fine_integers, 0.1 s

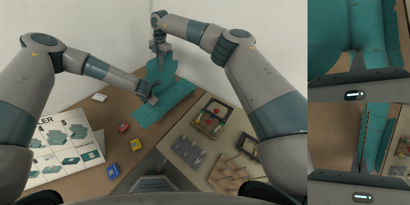R 746 -63 213, -3 -4 -100, -75 -65 5, 2. L 612 -6 53, 43 -16 -89, -68 -71 -20, 0. Base. Head -2 50. Camera 132 -2 623, 64 -2 -77, -4 -100 0
74635,-6292,21275,28129,-12833,-161,247,61192,-597,5258,-27864,11894,-7341,0,0,0,0,-355,8718

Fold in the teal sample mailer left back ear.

74705,-6416,20471,28146,-12902,-323,11,62811,-2359,5262,-27357,10871,-6922,0,0,-3,-2,-353,8713
